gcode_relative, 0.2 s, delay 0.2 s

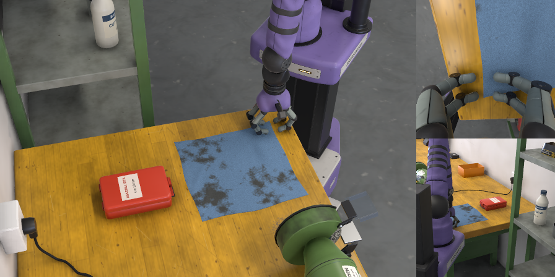R 363 81 -4, 0 0 -100, 69 -72 0, 27, tips 18 -22 130, 18 20 129, -18 20 129, -18 -20 130. Camera 1510 580 1201, -60 -37 -71, -52 86 -1

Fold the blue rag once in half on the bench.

G91 G1 X0.0 Y0.0 Z0.0 A0.0 B0.0 C0.0 S28.7
M100 (thumb) 0.0 0.3 1.3
M100 (index) 0.0 0.9 0.6
M100 (middle) 0.0 1.5 1.6
